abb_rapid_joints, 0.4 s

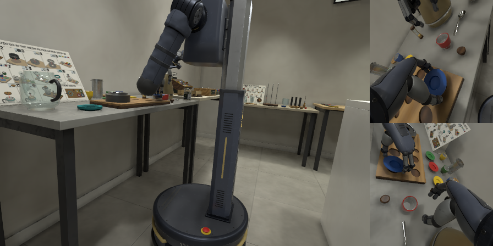R joints 55 89 -72 125 92 -41 -19, 400 -301 934, 0 0 -100, 65 76 0, 51, tips 15 14 124, 24 79 125, 6 80 125, -10 40 66, -22 39 59. L joints 25 7 -66 119 10 -87 29, 345 -109 862, 1 -1 -100, -71 71 -2, 73, tips 16 -4 125, 24 -92 126, 7 -92 125, -10 -43 56, -22 -42 51. Torso joints 712. Base. Camera -228 1029 931, 32 -93 -19, -94 -34 7
T_ROB_R: MoveAbsJ [55.3,89.4,-72.2,125.2,91.6,-40.8,-19.2], vmax, fine, tool0;
T_ROB_R: g_MoveTo 50.5;
T_ROB_R: Set_thumb [14.9,14.0,124.3];
T_ROB_R: Set_index [23.8,79.3,125.2];
T_ROB_R: Set_middle [6.0,79.8,124.9];
T_ROB_R: Set_ring [-9.9,40.1,65.6];
T_ROB_R: Set_little [-21.5,39.0,59.3];
T_ROB_L: MoveAbsJ [25.1,7.4,-66.0,119.0,9.6,-86.8,29.3], vmax, fine, tool0;
T_ROB_L: g_MoveTo 72.9;
T_ROB_L: Set_thumb [15.6,-4.1,124.7];
T_ROB_L: Set_index [23.6,-91.8,125.6];
T_ROB_L: Set_middle [6.6,-92.1,125.3];
T_ROB_L: Set_ring [-10.5,-42.5,55.8];
T_ROB_L: Set_little [-22.1,-42.1,50.8];
Set_torso [712.2];
Set_base [0.0,0.0,0.0];

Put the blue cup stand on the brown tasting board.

T_ROB_R: g_MoveTo 50.7;
T_ROB_R: Set_thumb [15.0,14.3,124.3];
T_ROB_R: Set_middle [5.9,79.9,124.9];
T_ROB_R: Set_ring [-9.9,40.2,65.3];
T_ROB_R: Set_little [-21.3,39.0,59.4];
T_ROB_L: MoveAbsJ [24.5,7.8,-69.1,118.0,4.8,-86.0,29.5], vmax, fine, tool0;
T_ROB_L: g_MoveTo 58.1;
T_ROB_L: Set_thumb [15.2,-16.0,124.7];
T_ROB_L: Set_index [23.4,-86.7,126.0];
T_ROB_L: Set_middle [6.4,-86.0,124.9];
T_ROB_L: Set_ring [-10.7,-42.8,55.5];
T_ROB_L: Set_little [-21.4,-41.3,51.6];
